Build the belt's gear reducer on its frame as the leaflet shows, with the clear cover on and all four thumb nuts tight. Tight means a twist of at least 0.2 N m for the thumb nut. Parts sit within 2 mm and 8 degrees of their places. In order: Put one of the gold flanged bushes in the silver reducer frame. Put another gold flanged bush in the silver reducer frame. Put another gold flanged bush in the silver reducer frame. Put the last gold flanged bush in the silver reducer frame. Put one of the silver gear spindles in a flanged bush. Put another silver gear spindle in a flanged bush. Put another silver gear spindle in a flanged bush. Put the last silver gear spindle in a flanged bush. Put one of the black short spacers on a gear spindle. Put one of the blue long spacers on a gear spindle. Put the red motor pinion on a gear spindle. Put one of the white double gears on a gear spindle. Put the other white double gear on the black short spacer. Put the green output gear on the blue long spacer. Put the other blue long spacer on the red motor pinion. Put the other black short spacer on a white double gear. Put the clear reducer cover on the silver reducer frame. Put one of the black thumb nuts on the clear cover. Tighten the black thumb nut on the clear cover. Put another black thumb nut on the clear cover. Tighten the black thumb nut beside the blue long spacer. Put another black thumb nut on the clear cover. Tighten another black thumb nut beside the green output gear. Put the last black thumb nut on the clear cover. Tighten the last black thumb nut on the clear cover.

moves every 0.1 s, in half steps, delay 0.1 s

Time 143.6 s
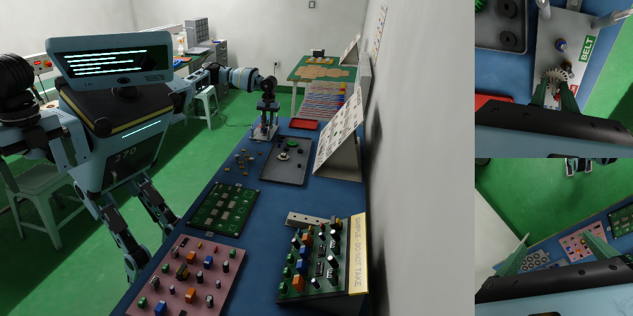C531 R396589380500600500559500581110e323557393 L536661608500600500407500537033e463598631

hold
hold
L500494500
L500484500
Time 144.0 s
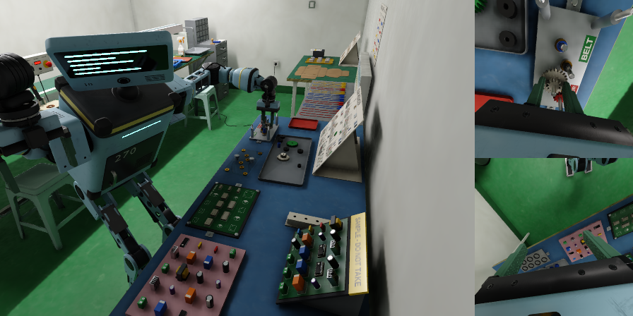C531 R396589380500600500559500581110e323557393 L536661608500600500407500537034e463598631

L500464498e496506502
L500442498
L502438484500506500500
L506450461500516500500
